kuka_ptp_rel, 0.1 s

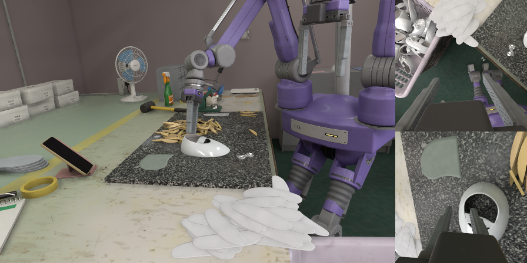R joints 7 17 130 16 67 43, 471 -182 82, 29 21 -93, -76 -54 -36, 33. L joints 5 -8 90 1 82 -5, 360 210 290, 0 0 -100, 0 -100 0, 80. Torso joints 280. Camera 922 566 357, -51 -80 -31, -83 55 -6

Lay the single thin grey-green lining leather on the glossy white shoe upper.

R: PTP_REL {A1 -0.50, A2 2.11, A3 -3.23, A4 -1.78, A5 1.36, A6 0.56}
R: GRIP(49.6)
L: PTP_REL {A1 0.03, A2 -0.08, A3 -0.02, A4 0.01, A5 -0.02, A6 -0.03}
